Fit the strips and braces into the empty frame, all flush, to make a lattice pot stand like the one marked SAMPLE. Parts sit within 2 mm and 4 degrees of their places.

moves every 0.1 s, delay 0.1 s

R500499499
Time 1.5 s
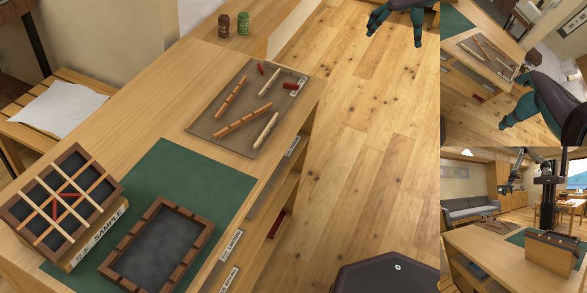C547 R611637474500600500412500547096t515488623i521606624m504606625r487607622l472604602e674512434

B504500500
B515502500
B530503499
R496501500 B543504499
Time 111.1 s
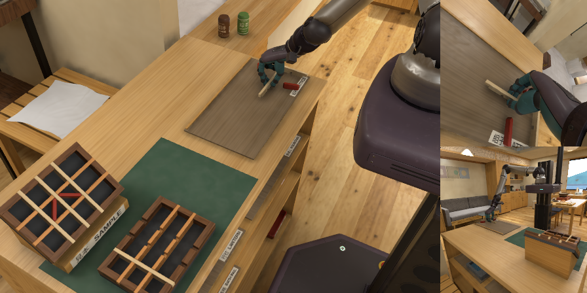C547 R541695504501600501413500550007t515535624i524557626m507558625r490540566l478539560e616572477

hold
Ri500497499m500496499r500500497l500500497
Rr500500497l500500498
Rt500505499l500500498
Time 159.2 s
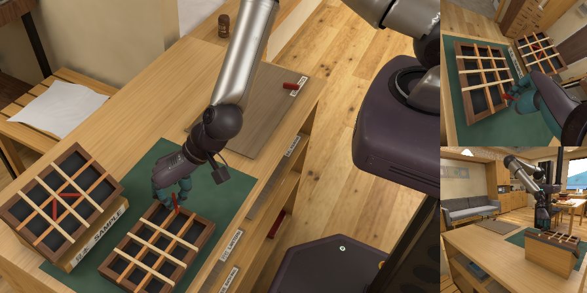C547 R475684376501600501403501477004t515536625i524555626m506556626r490541559l478541554e528572445

R478502444e469512454
R481504449
R486505458
R489506466e485513472
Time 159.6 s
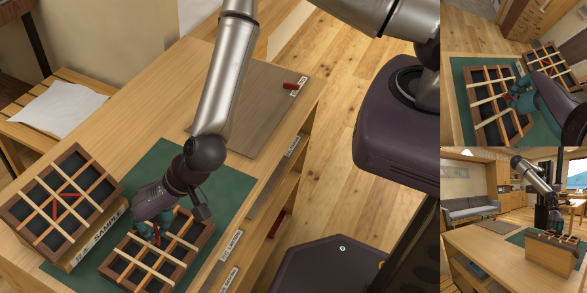C547 R468685359500600501402500478004t515536625i524555626m506556626r490541559l478541554e518575430

R494507478
R496508487
hold
hold
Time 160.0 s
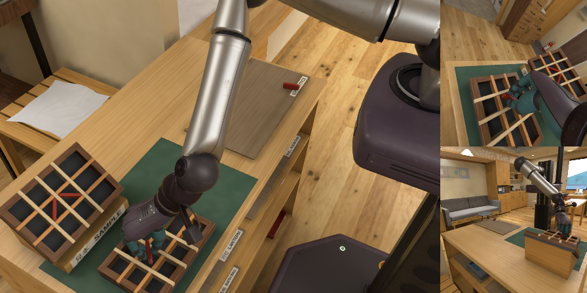C547 R465688353500600501402500478004t515536625i524555626m506556626r490541559l478541554e515579425

hold
hold
Rt500508498i499494498r500501500
hold
hold
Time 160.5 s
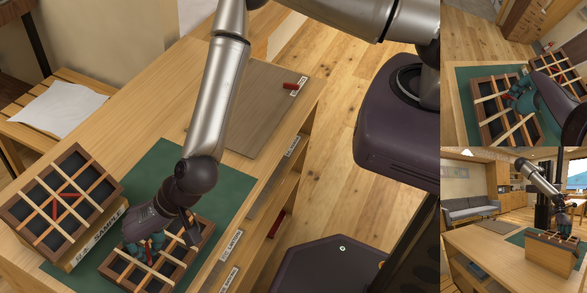C547 R465688353500600501402500478004t514536625i524554626m506556626r490541559l478541554e515579425

hold
hold
R502499501
R502499502
hold
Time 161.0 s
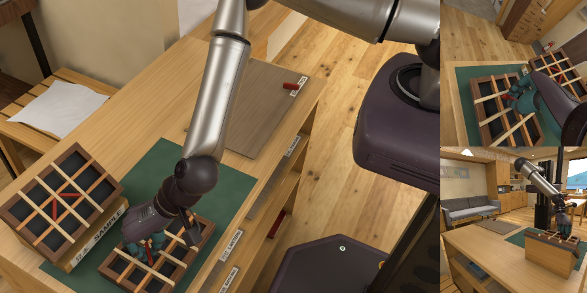C547 R466688353500600501402500478004t514536625i524554626m506556626r490542559l478541554e515579425

hold
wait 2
R501500500500501501500
R501500500499502501500
R502501500498503502500
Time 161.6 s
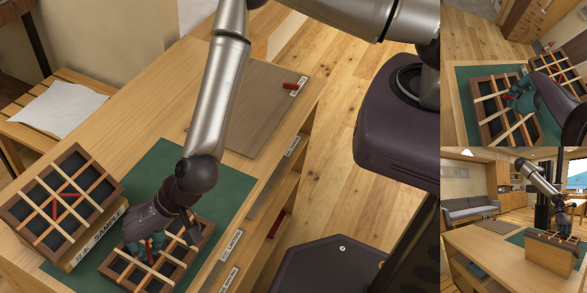C547 R465688353499600501402500478004t514536625i524554626m506556626r490542559l478541554e515580426

R502500500498503502500
R501500500
hold
hold
